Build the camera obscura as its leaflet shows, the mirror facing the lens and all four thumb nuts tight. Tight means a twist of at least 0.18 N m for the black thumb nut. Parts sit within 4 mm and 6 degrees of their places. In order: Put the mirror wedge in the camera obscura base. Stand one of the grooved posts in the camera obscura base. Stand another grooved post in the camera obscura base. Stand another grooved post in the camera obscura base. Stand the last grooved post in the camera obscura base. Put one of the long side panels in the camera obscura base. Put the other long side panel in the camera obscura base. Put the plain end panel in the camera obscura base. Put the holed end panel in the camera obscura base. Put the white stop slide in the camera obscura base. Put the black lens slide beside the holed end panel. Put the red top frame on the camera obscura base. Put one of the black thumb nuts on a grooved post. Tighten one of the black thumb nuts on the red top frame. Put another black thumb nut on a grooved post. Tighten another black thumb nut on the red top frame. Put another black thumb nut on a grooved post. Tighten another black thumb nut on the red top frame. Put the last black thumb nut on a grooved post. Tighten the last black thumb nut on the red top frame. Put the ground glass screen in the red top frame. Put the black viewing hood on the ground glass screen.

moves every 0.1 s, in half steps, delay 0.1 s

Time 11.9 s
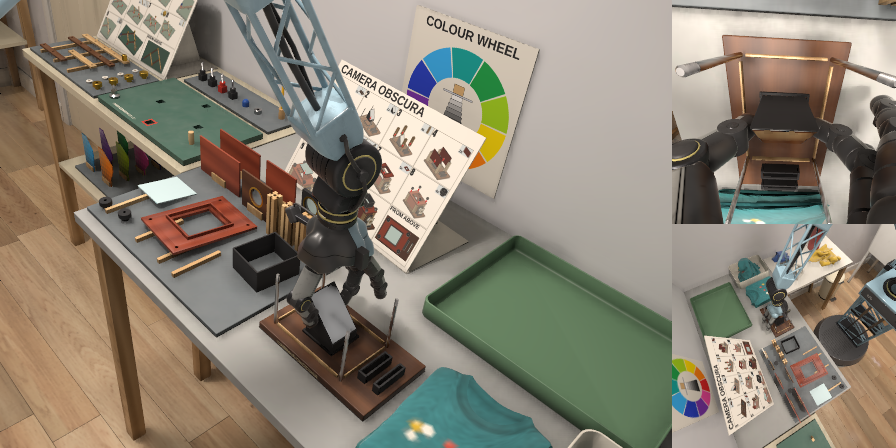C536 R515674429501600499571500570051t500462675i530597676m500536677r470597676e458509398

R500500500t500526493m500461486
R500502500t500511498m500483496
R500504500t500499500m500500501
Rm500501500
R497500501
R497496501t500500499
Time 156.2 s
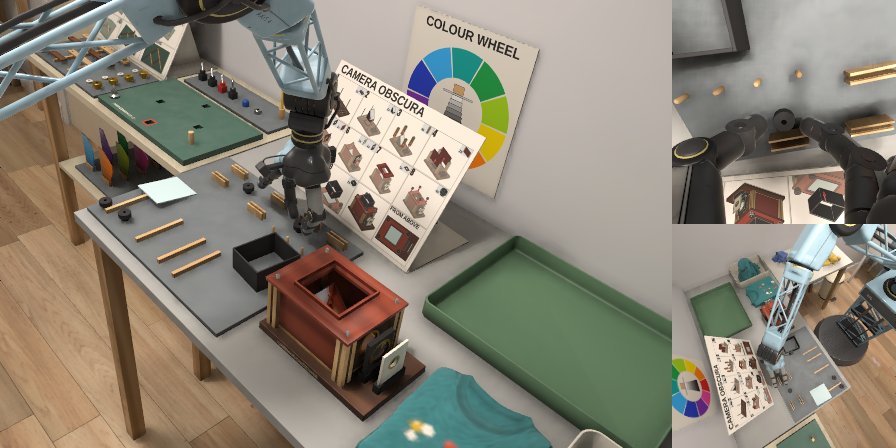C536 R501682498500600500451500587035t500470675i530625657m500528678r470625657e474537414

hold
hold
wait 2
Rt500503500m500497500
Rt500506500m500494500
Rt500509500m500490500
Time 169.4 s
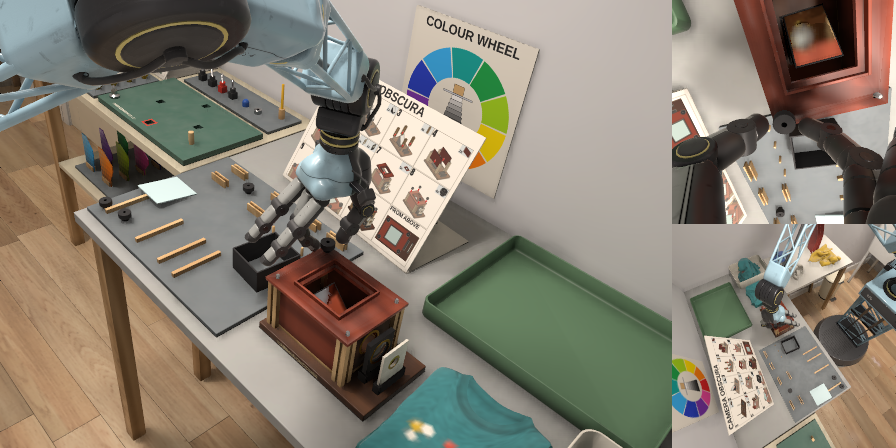C536 R514655451500600500420500440032t500471675i530622660m500526678r470625657e474532356

R499502497500416500500
R500500500500444500500
Re506514492
R500500500500498500500
hold
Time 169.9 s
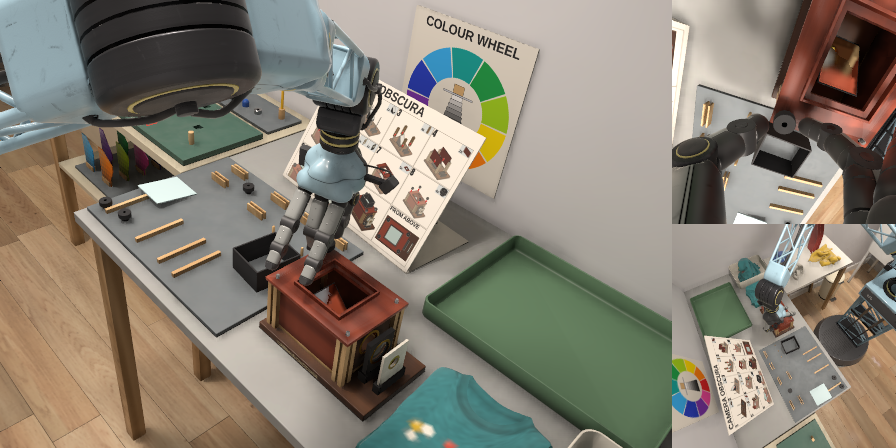C536 R514655450500600500451500413032t500471675i530622660m500526678r470625657e476537352

hold
hold
R500502500t500502500i500503497m500497500
R500504500t500505500m500495500
R500504500t500508500
R500502500500506500500t500504500m500495500
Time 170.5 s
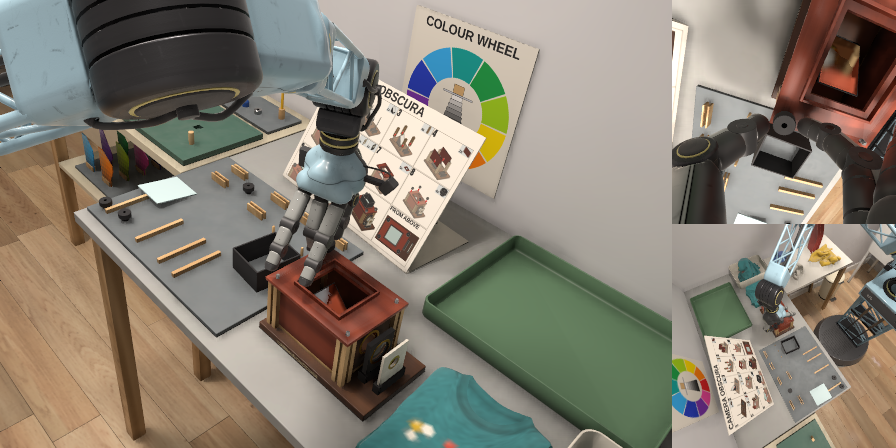C536 R514656450500600500451500413026t500474675i530621660m500523678r470625657e476537352

R500502500500536500500t500504501m500499500
R500502500500568500500t500501500i500503497m500496499
R500500500500584500500t500505498i500500499m500490496r500497503e488470523
R500500500500586500500t500508496i500496503m500485494r500493506
R500500500500586500500i500494505r500492506
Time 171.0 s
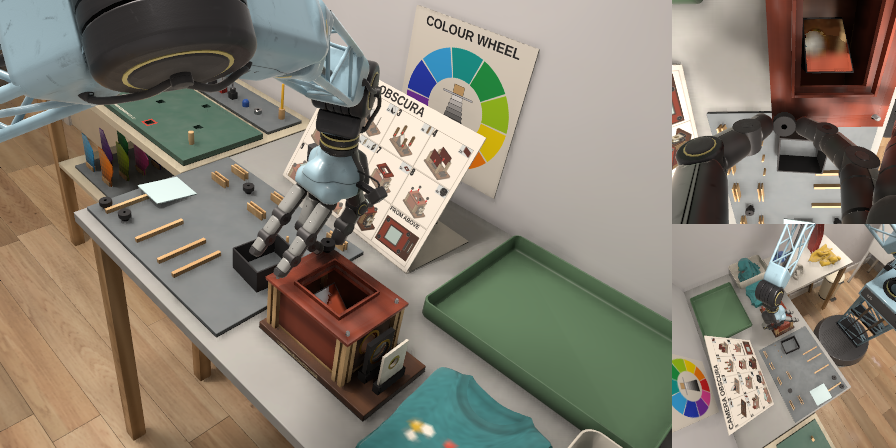C536 R514656450500600500414500448021t500477676i530619662m500521678r470623658e474531357

R500498500500588500500t500509497i500494504m500486495r500492506e484468528
R500498500500590500500i500496503r500492506
R500498500500590500500i500496502r500492505
R498498499500590500500i500495503r500492505e484468532
R498498499500590500500r500492505
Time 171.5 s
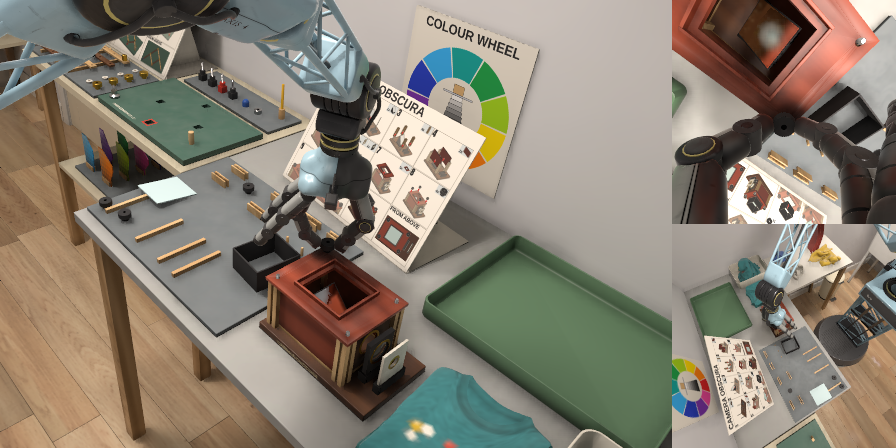C536 R514656450500600500404500530020t500477675i530609669m500520677r470610668e469521366

R498498499500590500500i500494504r500492505
R498498499500592500500i500494503r500492505
R498498499499594502500r500493504e481474535
R498498499499594502500
R498498499500592500500i500496502m500487496
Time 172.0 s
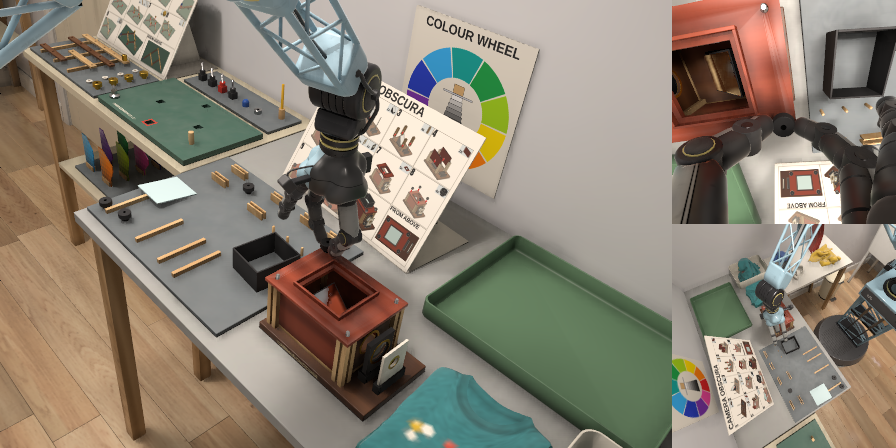C536 R514656450500600500454500589020t500477675i530601674m500520677r470600674e465515374

R497498501500592500500i500495502e479476539
R497498501500594500500
R498498499500596500500
R497498501498598499500i500498501r500499500e480482542
R499498502499598502500
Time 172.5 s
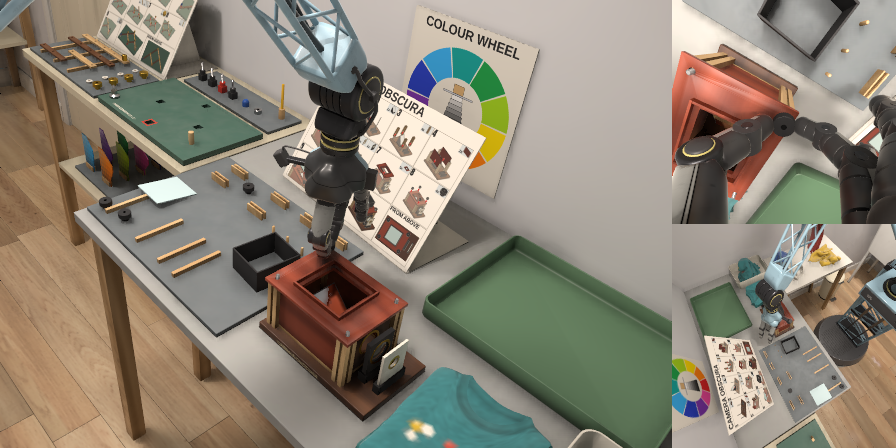C536 R514656450500600500549500587020t500477675i530596676m500521678r470598675e458507387

R500498500500598500500
R499498502500598500500m500486495r500498501
R499498502500598500500
R500498500500598500500
R499498502498600499500e479490543
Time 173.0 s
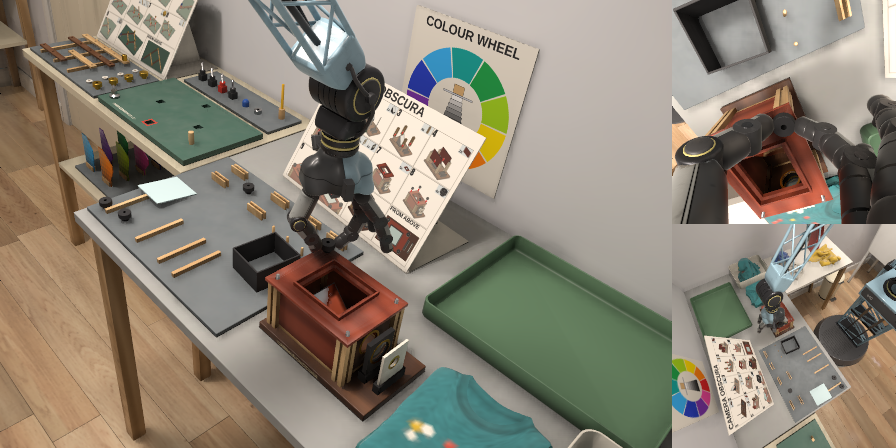C536 R514656450500600500599500513020t500477676i530595676m500520678r470595676e451503399

R499498502498602499500
R499498502500602500500
R499498502500602500500
R499498502500602500500
R499498502500602500500e478498541
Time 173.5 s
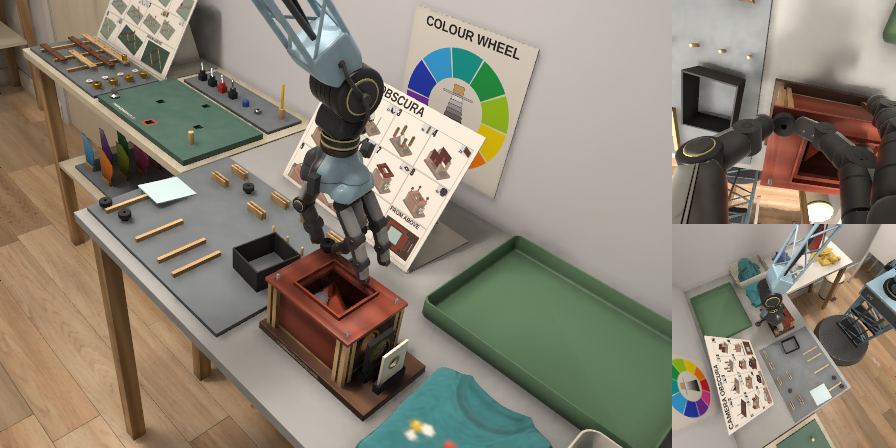C536 R514656450499600500566500425020t500477676i530594676m500520678r470595677e446502411

R499498502498602499500
R499498502498602499500
R499498502500602500500
R500498500500602500500e481504540
R500500500500602500500
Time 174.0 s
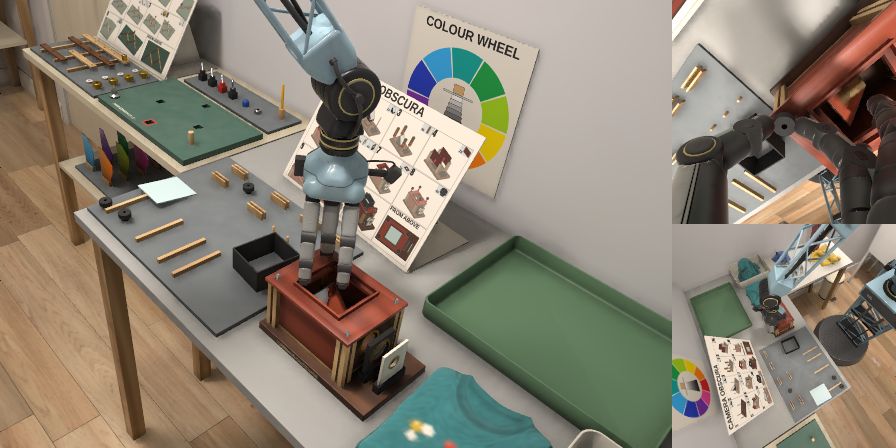C536 R514656450500600501475500403020t500477675i530594676m500521678r470595677e440502423

R500500500498602499500
R500498500498602499500
R500500500500596500500e484508539
R500500500500560500500
hold
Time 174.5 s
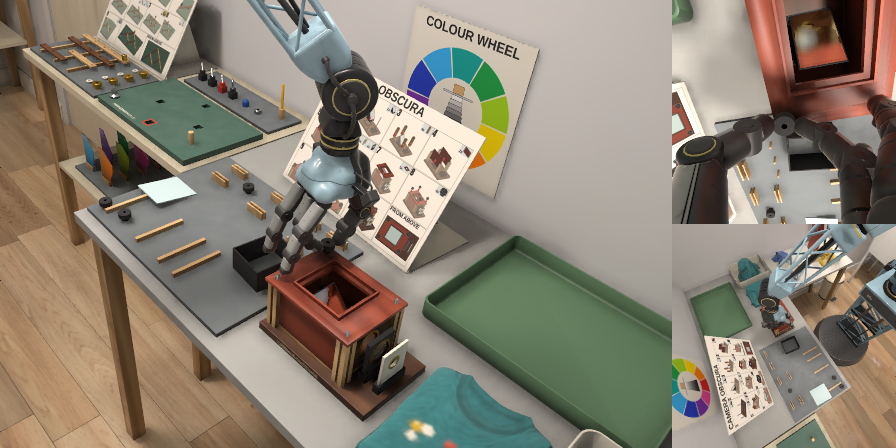C536 R514656450500600501408500461020t500477675i530594676m500521678r470595677e435504433

hold
hold
R500498500t500504499m500493498
R497496501500496500500t500499500m500499500e492502509
R498496499500470500500m500501500e495500507
